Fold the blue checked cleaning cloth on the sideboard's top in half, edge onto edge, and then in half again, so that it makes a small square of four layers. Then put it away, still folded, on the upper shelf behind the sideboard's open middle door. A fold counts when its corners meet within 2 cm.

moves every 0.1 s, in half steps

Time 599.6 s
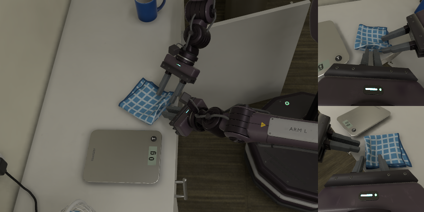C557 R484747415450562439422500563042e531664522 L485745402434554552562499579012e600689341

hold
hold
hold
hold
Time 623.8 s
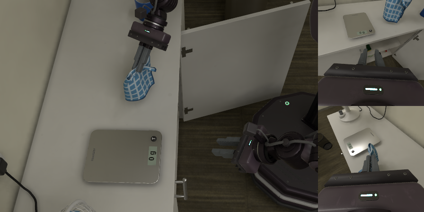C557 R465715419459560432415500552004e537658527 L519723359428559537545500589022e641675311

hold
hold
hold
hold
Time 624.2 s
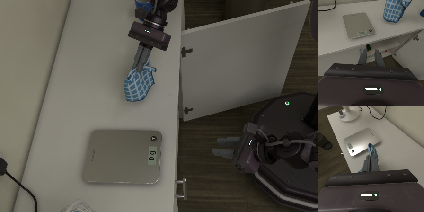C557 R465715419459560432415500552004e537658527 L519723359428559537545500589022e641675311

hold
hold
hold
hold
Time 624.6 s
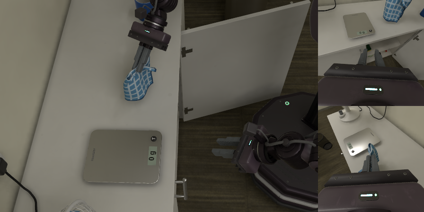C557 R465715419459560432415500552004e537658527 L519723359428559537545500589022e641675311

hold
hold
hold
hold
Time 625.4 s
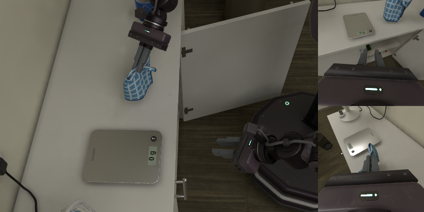C557 R465715419459560432415500552004e537658527 L519723359428559536545500589022e641675311

R542498498500494500500
R566496496499492502500
R586496495499490502500e531488519
R600498494497488501500e537488521
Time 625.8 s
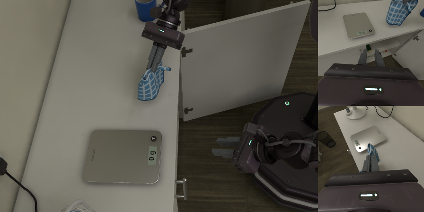C557 R479715418462560429412500547004e543655531 L519723359428559537545500589022e641675311

R606500493498486499500e534486517
R606512493500486500500
R599528493499488502500
R582552492497502501500
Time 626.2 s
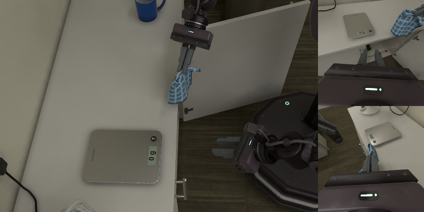C557 R501718417468559426408500539004e550651534 L519723359428559537545500589022e641675311

R564572495498518499500e478516491
R544586497500526500500
R528594496500528500500
R519600500500528500500
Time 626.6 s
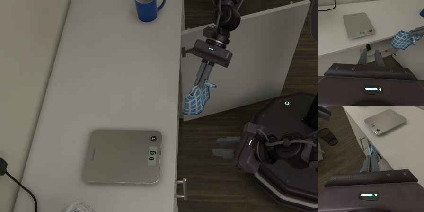C557 R511737415457559432416501554004e541657530 L519723359428559536545500589022e641675311

R517600503500528500500
R516598508500528500500
R515596510496528500500
R511582509488526497500
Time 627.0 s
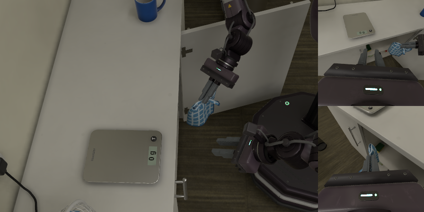C557 R514759417444559441428502570003e527675516 L519723359428559536545500589022e641675311

R507566511480526495500
R504558512474526493500e493570455
R505560515474526493500e497568456
R502560515475524491500
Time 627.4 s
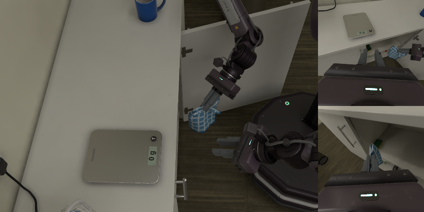C557 R515773420436552443443518580003e525691506 L519723359428559536545500589022e641675311

R503560518475524491500
R502560520475526491500e528564477
R503558518475526491500e540564489
R504556519476522492500e544558494
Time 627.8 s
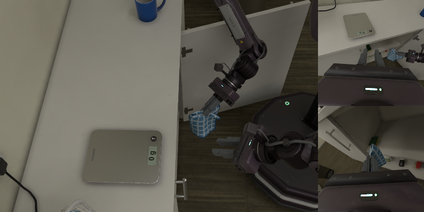C557 R515787424429546446461538584003e530705502 L519723359428559536545500589022e641675311

R503550518480520495500e541550495
R503538514484516495500e534538495
R504526509490510496500e524524499
R501512506495506497500
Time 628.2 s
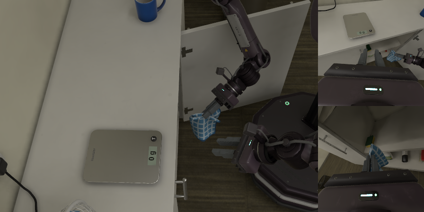C557 R516796427425542449472549582003e538713501 L519723359428559537545500589022e641675311

hold
hold
hold
hold
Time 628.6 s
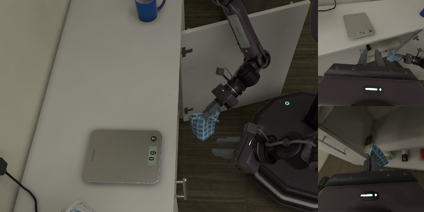C557 R516797427424542450474550582003e538714501 L519723359428559537545500589022e641675311

hold
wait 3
R484500507494506501500e507504504
R464500516489512503500e515506510
R445502524485518502500e520506513
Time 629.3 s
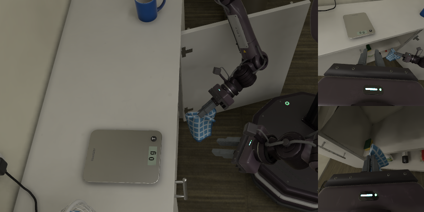C557 R510797429421539452478554581003e540714502 L519723359428559537545500589022e641675311

R428502533480524502500e518508509
R418502536477526502500
R416502537476528504500
R416502537479526503500
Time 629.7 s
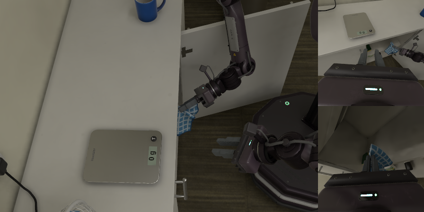C557 R492798437412529463492568573003e543716503 L519723359428559536545500589022e641675311

R417502535483522501500
R415502530487516502500
R415500527494512501500
R416500525497508501500
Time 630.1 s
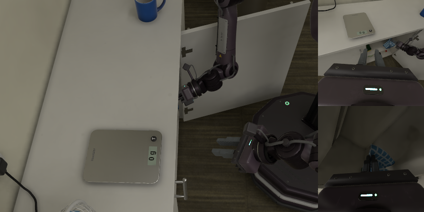C557 R473799444408526471499573568003e542717501 L519723359428559536545500589022e641675311

R417500524498506499500
R434510508506504499500
R453522492514502497500
R477534476521498492500e487506468
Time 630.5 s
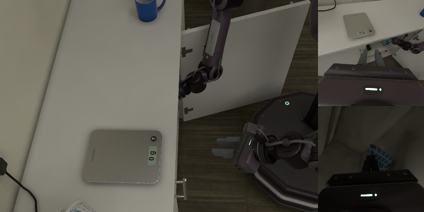C557 R459803444408529475501569573003e539717497 L519723359428559536545500589022e641675311

R493542465528494489500
R499544460531492489500
R502542459532494490500
R502538459532494490500
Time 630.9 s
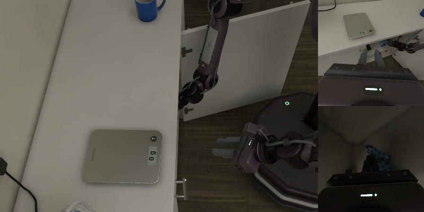C557 R459813436412542478502550587003e537719489 L519723359428559536545500589022e641675311

R501538456532494490500
R500538458532496490500
R501536461532498490500
R501532465534498491500
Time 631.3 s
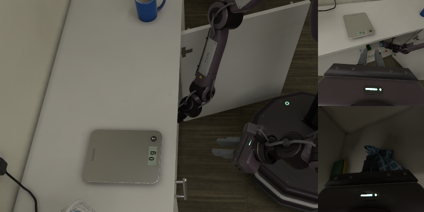C557 R458821427416553487502527596003e537722479 L519723359428559536545500589022e641675311

R501528468533498492500
R501524472530500493500
R502520478526500493500
R503510488515500495500
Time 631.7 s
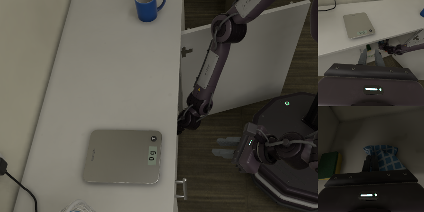C557 R458827421419558498502506600003e538724466 L519723359428559537545500589022e641675311

R502502497
hold
hold
hold
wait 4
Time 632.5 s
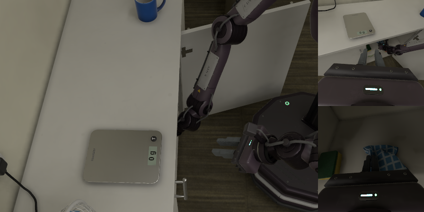C557 R458827421419559499502505600003e538724464 L519723359428559537545500589022e641675311

R501498498502500501500
R502500497504500500500
R501504494507500497500
R500506496509498496500
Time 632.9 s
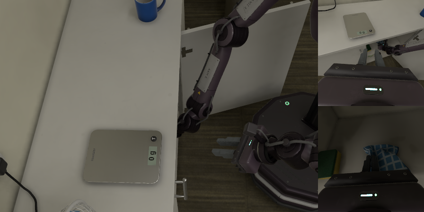C557 R458828420420560501502502600003e539724462 L519723359428559537545500589022e641675311

R501506494
R502506497
R502506497
R504510498
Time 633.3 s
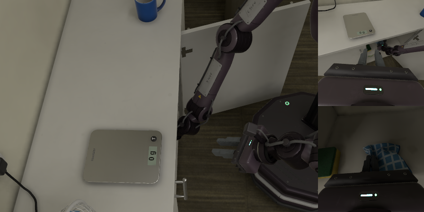C557 R458830419420560501501500600003e541725456 L519723359428559537545500589022e641675311

R506512499e528504444
R504506498e528502444
R502502497e518498459
R503502499e507498478
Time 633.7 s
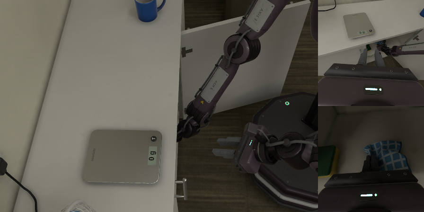C557 R458832418419559501501500600003e547726446 L520723359428559537545500589022e641675311

R502496504e498500503
Re494500513
hold
hold
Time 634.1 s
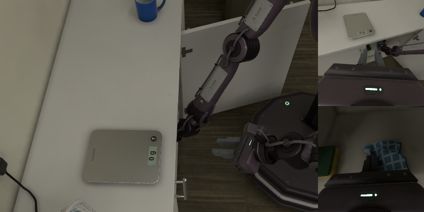C557 R458832418420560501501500600003e546726447 L519723359428559537545500589022e641675311

hold
hold
R508494498501502498500
R510484492
R507482485
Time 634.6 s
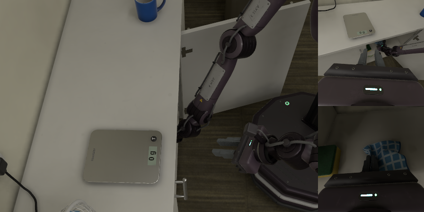C557 R459831417420560502502499600003e543725452 L519723359428559537545500589022e641675311

R505488480
R509492475
R508494479
R504496490
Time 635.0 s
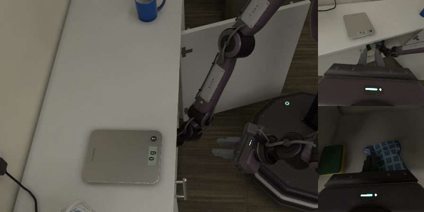C557 R460830413420560502502499600003e543725450 L519723359428559537545500589022e641675311

hold
hold
hold
hold
hold
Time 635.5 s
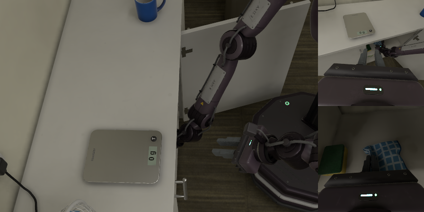C557 R460830412420560502502499600003e544725449 L519723359428559537545500589022e641675311

R503494502
hold
R501494503
hold
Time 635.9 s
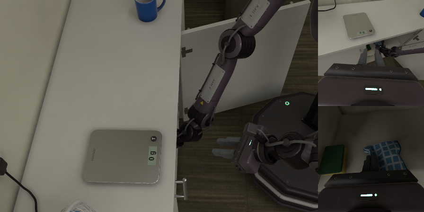C557 R460830412420560502502499600003e543725450 L519723359428559537545500589022e641675311

hold
R502480504489502503500
R503464507478502505500
R503454511472502506500
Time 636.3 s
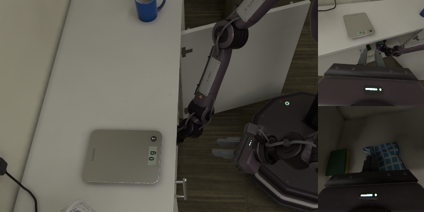C557 R460825413419559497503510599003e539724459 L519723359428559537545500589022e641675311

R505450508469502509500
R504450509469504509500
R504452509469506509500
R504456512468506510500
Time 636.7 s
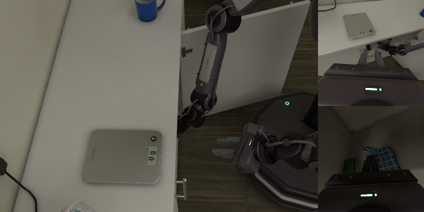C557 R461815415415552487506533594003e534721474 L519723359428559537545500589022e641675311

R504458512466506509500
R503460514466508509500
R502460515468510510500
R504462519468510510500e501498517
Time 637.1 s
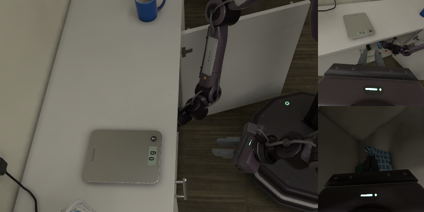C557 R461806418411542481508556582003e535720481 L519723359428559537545500589022e641675311

R504460524468510510500
R504462528470512510500
R505466534470514510500
R506472544479510508500
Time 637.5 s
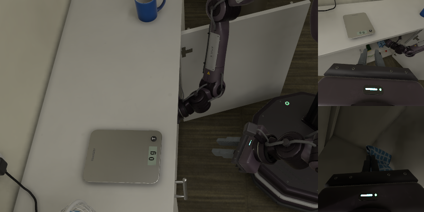C557 R462799425407531481511573567003e535719486 L519723359428559537545500589022e641675311

R506480555487506506500
R502490565
R502498572497502501500
R501498574
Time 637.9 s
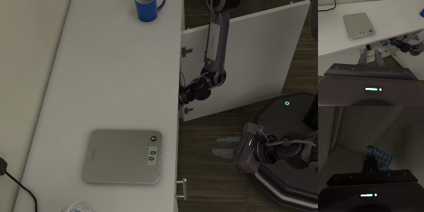C557 R463798440406529482511577563003e536716494 L519723359428559537545500589022e641675311

R503498568
R503500556
R502500539
R502498520
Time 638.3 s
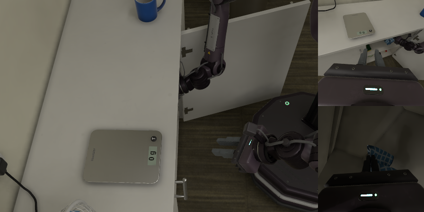C557 R463798451406529482511576563003e537713500 L519723359428559536545500589022e641675311

hold
R502498501499500502500
hold
R503498499
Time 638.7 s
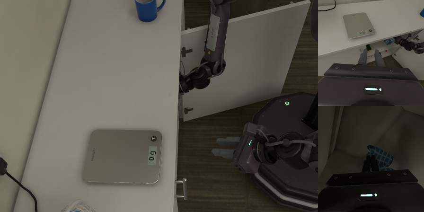C557 R463798451406528482511577563003e537713500 L519723359428559536545500589022e641675311

hold
hold
R501498498
hold
R501498498
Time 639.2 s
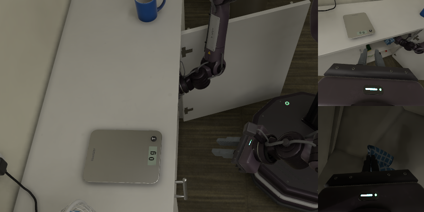C557 R463798451406528482511577563003e537713500 L519723359428559537545500589022e641675311

hold
hold
hold
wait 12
R501510491501498498500
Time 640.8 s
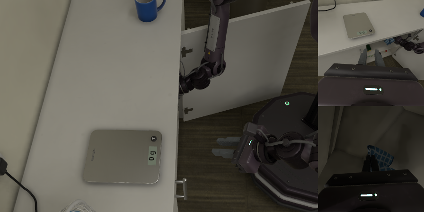C557 R463798450406528481511577563003e537713500 L519723359428559536545500589022e641675311

R500522481502494497500
R500524462501490494500
R498520450504488493500
R497520441504488493500
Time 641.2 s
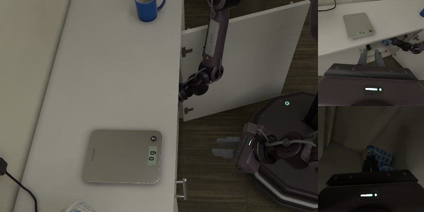C557 R462804441409533475509575566003e537716496 L519723359428559536545500589022e641675311

R498522440505488492500e489506469
R498522442508486491500e486502470
R497522448512486491500
R499520457512488491500
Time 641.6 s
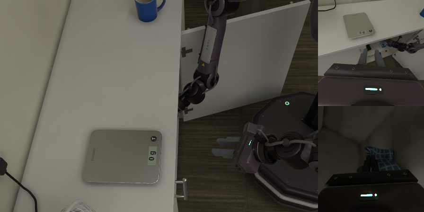C557 R461809429414541469507569572003e535717490 L519723359428559536545500589022e641675311

R500516469509492494500
R501506484
R501500494501498498500
hold
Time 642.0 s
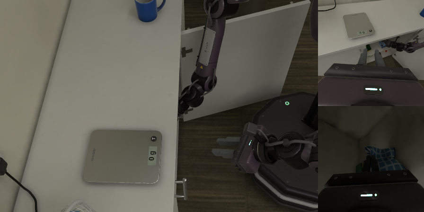C557 R461811426416544468507567574003e534717488 L519723359428559536545500589022e641675311

hold
hold
R503498499513500501500
R503500499527500503500
R502500497536502503500
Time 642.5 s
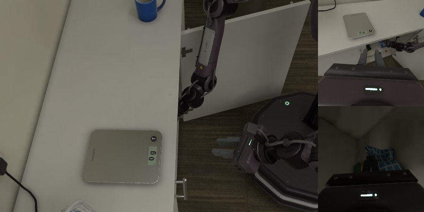C557 R461811426416546472506559580003e533716487 L519723359428559536545500589022e641675311

R502500497537502504500
R502500497537500504500
R501500498538500503500
R501498498538502503500
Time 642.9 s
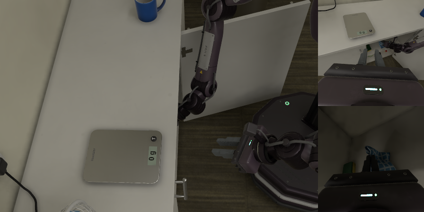C557 R461812426414550487505534594003e531716483 L519723359428559536545500589022e641675311

R501498498537502504500
R503496499537502504500
R502496501538500503500
R500494500537500502500
